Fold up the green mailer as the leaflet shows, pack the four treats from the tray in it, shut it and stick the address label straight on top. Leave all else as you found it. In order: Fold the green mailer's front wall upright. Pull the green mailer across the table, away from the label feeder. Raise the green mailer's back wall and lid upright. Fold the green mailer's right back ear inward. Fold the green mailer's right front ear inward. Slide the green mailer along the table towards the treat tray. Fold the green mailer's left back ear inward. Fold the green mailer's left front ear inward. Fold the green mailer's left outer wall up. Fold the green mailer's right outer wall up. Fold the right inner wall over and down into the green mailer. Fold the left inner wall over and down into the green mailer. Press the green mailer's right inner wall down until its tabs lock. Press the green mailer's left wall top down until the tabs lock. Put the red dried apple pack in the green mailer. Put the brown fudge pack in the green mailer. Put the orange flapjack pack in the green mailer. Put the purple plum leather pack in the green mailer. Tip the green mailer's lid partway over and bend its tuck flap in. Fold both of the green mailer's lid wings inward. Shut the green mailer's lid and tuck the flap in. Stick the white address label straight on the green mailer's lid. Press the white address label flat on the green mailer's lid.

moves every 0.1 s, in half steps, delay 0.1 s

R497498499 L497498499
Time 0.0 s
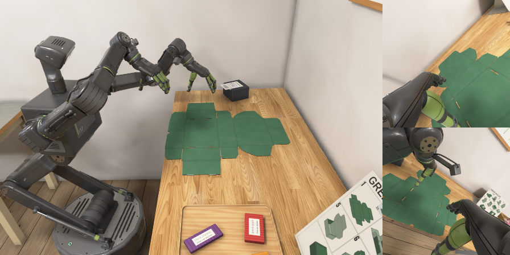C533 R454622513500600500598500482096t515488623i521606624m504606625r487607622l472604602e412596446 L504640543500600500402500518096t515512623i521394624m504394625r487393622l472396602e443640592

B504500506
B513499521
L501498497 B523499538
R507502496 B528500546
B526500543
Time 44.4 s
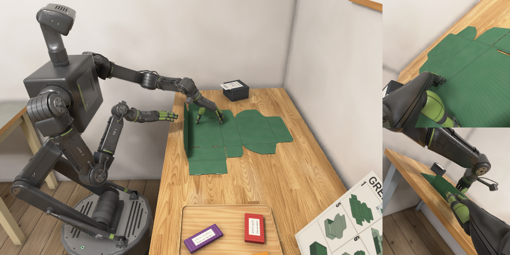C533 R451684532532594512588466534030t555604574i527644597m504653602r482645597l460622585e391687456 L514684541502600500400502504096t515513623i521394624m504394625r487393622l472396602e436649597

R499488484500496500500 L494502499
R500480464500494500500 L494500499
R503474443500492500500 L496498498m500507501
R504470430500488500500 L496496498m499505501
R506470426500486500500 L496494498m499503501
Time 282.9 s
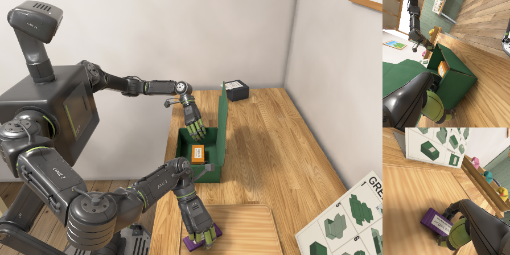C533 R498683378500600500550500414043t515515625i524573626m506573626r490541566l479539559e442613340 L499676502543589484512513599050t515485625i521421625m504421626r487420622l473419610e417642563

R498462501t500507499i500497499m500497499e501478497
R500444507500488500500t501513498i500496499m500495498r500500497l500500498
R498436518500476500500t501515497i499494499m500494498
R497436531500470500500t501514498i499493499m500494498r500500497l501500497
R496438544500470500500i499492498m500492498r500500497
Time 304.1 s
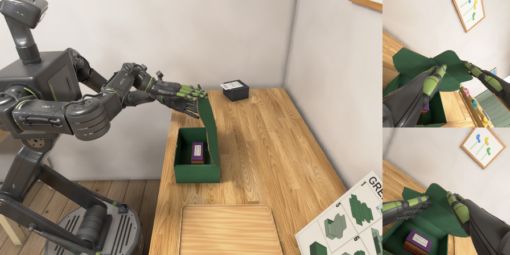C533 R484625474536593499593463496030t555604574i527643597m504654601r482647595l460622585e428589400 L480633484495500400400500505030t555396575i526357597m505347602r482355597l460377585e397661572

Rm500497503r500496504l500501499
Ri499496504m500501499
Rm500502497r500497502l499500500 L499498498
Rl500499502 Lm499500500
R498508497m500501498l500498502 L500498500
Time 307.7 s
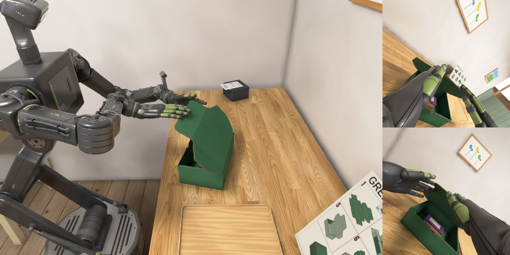C533 R471645475553585498585447497029t555604574i527644596m504653602r482645597l460623584e429602401 L483637491496500400400499504029t555396575i529356595m502350606r482355597l460377585e396661574

R498516497501502494500i500498502l499498503 Lm503496493
R499510498i500498502l499498503 Lm504496493
Ri500499500l498497503 Lm504496493
Rl498497503 Lm505496493
Lm505496492
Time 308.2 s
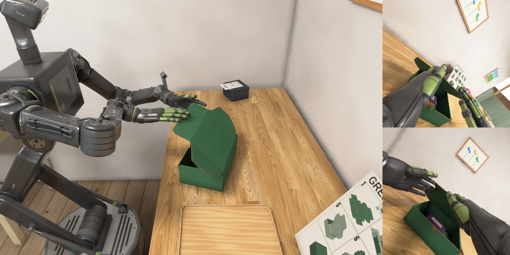C533 R471649475556583497582444497029t555604574i527643597m504653602r482645597l461623585e430606402 L483637491495500400400499505029t555396575i527357597m502349605r482355597l460377585e396662574

Ri500501500 Lm505495491
R501496497i500501500 L497496502m504496491
R501484497 L492498506m503497493
R502470496 L487500513m498499499
R501460497e498474494 L482500519m497499502
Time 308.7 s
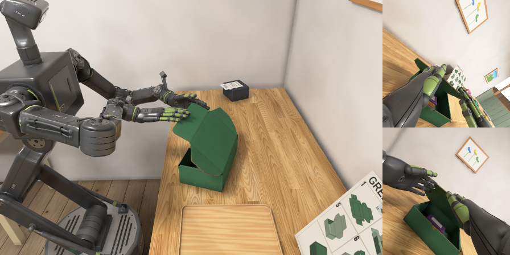C533 R471648475556583497583444497029t555604574i527644597m504653602r482645597l460622586e430605402 L482637492496500400400500504031t555396575i527357597m508344595r482355597l460377585e396662574

R497454499l500499501 L476498526m497503508e478498524
R498450501l501500500e499470496 L471496529
R496456501l501502498 L467500530m499504505e472506531
R497446499e498466497 L467492530
R492458498 L468506524e472508526
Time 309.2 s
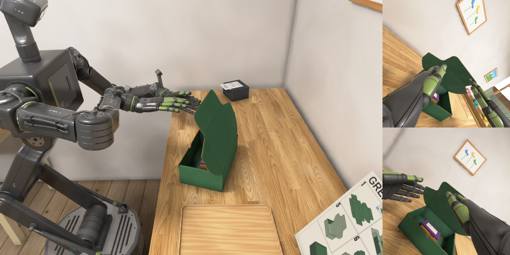C533 R472636475556583498583444496029t555604574i527644597m504653601r482645597l460621587e429598401 L476636499496500400400500504030t555396575i527357597m505346602r482355597l460377585e389660580

R488446501 L472494519m500501500
R486450500 L477494516m500501500
R482462498 L479502512m500497496
R480462499 L483498511
R480470499 L487498506
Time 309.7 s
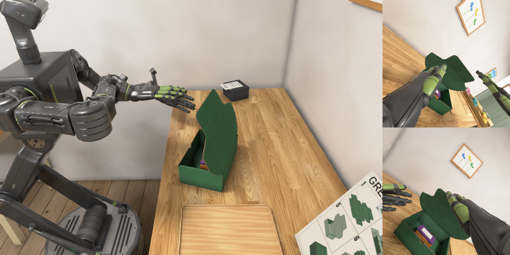C533 R469624475556583497583444496029t555604574i527644597m504653602r482645597l460623586e429591401 L470637504496500400400500504027t555396575i527357597m504352608r482355597l460377585e382661586

R487482499 L492498503
hold
hold
R497498499
hold
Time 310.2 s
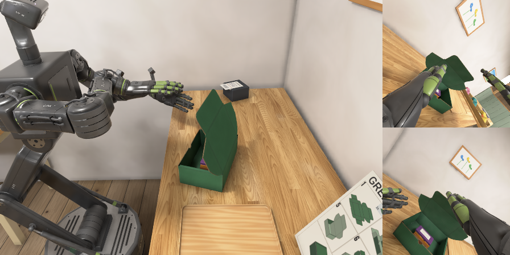C533 R466621475556583497583444496029t555604574i527644597m504653602r482645597l460623586e429589401 L468637505496500400400500504028t555396575i527357597m504350606r482355597l460377585e381661587

hold
hold
L496496498
hold
hold
R497498499
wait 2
R497498499500498500500 L497498499 B500501499
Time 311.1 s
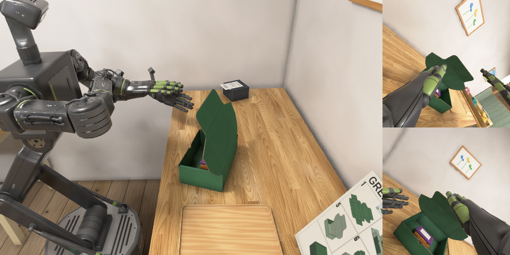C533 R466621475556583497583444496029t555604574i527644597m504653602r482645597l460623586e429589401 L468637505495500400400500505028t555396575i527357597m504350606r482355597l460377585e381660587

R497498502 L494498502500498500500 B501501497
R493498504500498500500 L490498507500496500500 B503502494
R493498507500496500500 L489498509500496500500 B504503491
R492498510500494500500 L488498511500496500500 B504504488
R490498514500494500500 L485498513500494500500 B505504486
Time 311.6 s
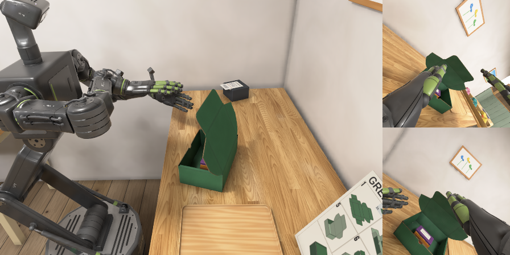C533 R466620475556583497583444497029t555604574i527644597m504653602r482645597l460623586e429589401 L468637505496500400400500504028t555396575i527357597m504350606r482355597l460377585e381660589

R487498516502494499500 L478496514500494500500 B506505484
R487498516502494499500 L478498517500494500500 B506506483
R488498518500492500500 L479498519500492500500 B507506481
R485498520500490500500 L476498521500492500500 B508507479
R485498520500490500500 L475498519501492497500 B508507478
